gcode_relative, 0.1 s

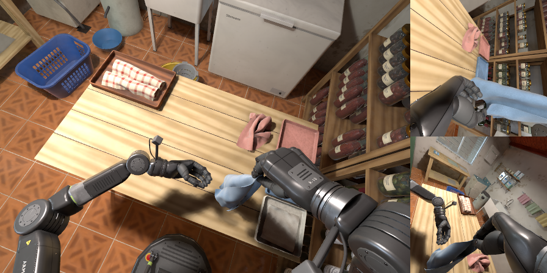R 505 -49 459, 11 14 -98, 60 78 18, 0, tips 14 41 125, 18 52 126, 4 48 126, -12 47 122, -28 49 109. L 500 44 205, -32 -94 13, -71 33 62, 28, tips 15 -27 123, 21 -68 125, 4 -70 125, -13 -70 122, -27 -72 109. Base. Camera 378 65 858, 39 5 -92, 34 -93 9

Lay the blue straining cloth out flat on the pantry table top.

T2 G91 G1 X-1.2 Y-6.3 Z0.9 A0.0 B0.0 C0.0 S26.6
T2 M100 (thumb) -0.2 -5.7 -1.6
T2 M100 (index) 0.0 2.0 -0.9
